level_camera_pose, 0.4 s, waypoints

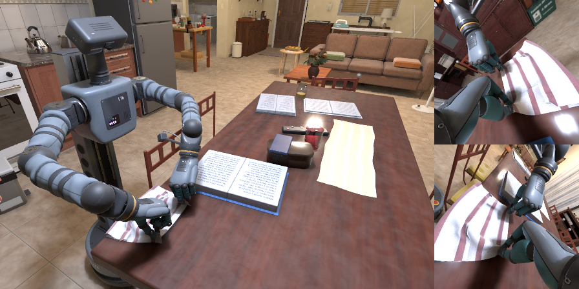R -156 537 456, 13 99 -6, 60 -3 80, 0, tips 15 37 126, 17 52 126, 6 43 74, -10 41 66, -21 39 60. L -98 537 579, 10 99 -5, 30 2 95, 0, tips 14 -35 125, 17 -49 125, 6 -44 69, -10 -40 61, -21 -39 56. Camera 568, 1 50 86, 100 -1 0
R461634364513599494560497580000t500500500i500500500m500500500r500500500l500500500 L476634395510599495530502595000t500500500i500500500m500500500r500500500l500500500

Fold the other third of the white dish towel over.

R461634364513599494560497580001t502519493i503482493m500500495r500500495l501501496 L475633395510599494531502595000t502488497i502509497m500500496r500500497l500499497
